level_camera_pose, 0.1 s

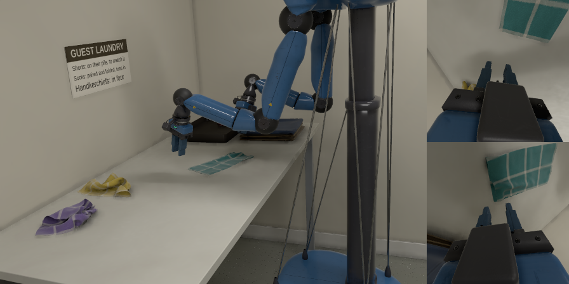R 86 495 1971, -31 90 -30, -65 -43 -63, 35. L -177 495 1711, -18 96 19, 67 27 -69, 29. Base. Camera 601, -2 27 96, 100 8 0
R521624743469590470435457437035 L456624678482596519567527431029 B500500500

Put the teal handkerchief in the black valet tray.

R520624741471591471435459436040
